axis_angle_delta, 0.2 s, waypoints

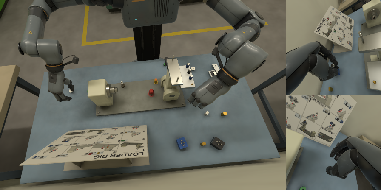R 444 -441 144, 0 0 -100, 94 -34 0, 29, tips 17 24 124, 26 69 125, 6 70 125, -13 40 66. L 582 121 224, 3 -7 -100, -53 84 -7, 1, tips 15 -34 123, 24 -58 124, 6 -45 63, -14 -43 56. Base. Camera 761 -76 752, -40 -1 -92, 10 99 -5

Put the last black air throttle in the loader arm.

right position: 0.0 0.0 0.0; rotation: -0.79 -0.54 -0.27 0.1; gripper: 2.9; thumb: 0.0 0.0 0.0; middle: 0.0 0.0 0.0; ring: 0.0 0.0 0.0
left position: -3.8 1.6 1.7; rotation: -0.06 0.13 0.99 3.5; gripper: 0.0; thumb: 0.4 -1.4 -0.5; index: -0.1 1.4 -0.6; middle: 0.0 0.0 0.0; ring: 0.0 0.0 0.0
